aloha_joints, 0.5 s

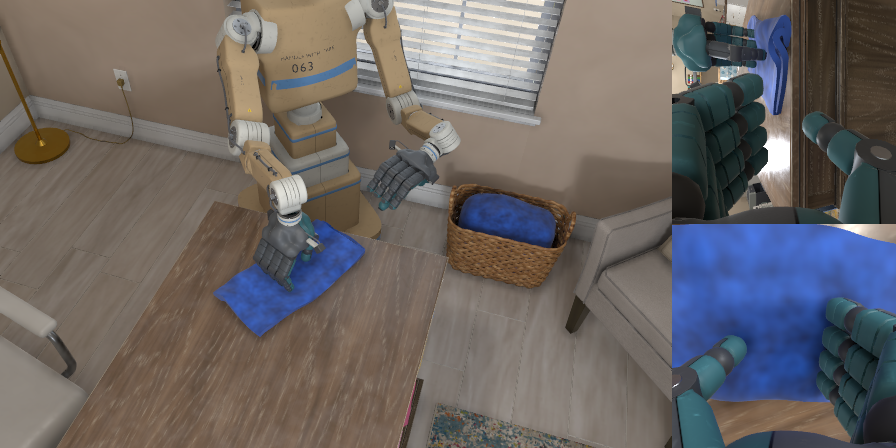R joints 65 28 46 22 -108 69, 708 -362 813, 1 -3 -100, 34 -94 3, 77, tips 0 -53 180, 43 50 183, 14 50 183, -14 50 183, -43 50 183. L joints 32 7 90 70 -75 -47, 621 -25 835, 27 -91 -31, -26 25 -93, 37, tips 0 33 180, 43 -30 183, 14 -30 183, -14 -30 183, -43 -30 183. Torso joints 367. Camera 1728 -751 2145, -61 31 -73, 45 89 0
[0.553, 0.124, 1.564, 1.227, -1.317, -0.813, 0.24, 0.000, 0.033, 0.180, 0.043, -0.030, 0.183, 0.014, -0.030, 0.183, -0.014, -0.030, 0.183, -0.043, -0.030, 0.183, 1.142, 0.492, 0.810, 0.385, -1.889, 1.198, 0.49, 0.000, -0.053, 0.180, 0.043, 0.050, 0.183, 0.014, 0.050, 0.183, -0.014, 0.050, 0.183, -0.043, 0.050, 0.183, 0.367]

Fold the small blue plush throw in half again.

[0.556, 0.124, 1.561, 1.226, -1.317, -0.814, 0.23, 0.000, 0.033, 0.180, 0.043, -0.030, 0.183, 0.014, -0.031, 0.183, -0.014, -0.031, 0.183, -0.043, -0.030, 0.183, 1.140, 0.488, 0.800, 0.382, -1.879, 1.196, 0.41, 0.000, -0.047, 0.180, 0.043, 0.042, 0.183, 0.014, 0.042, 0.183, -0.014, 0.042, 0.183, -0.043, 0.042, 0.183, 0.367]
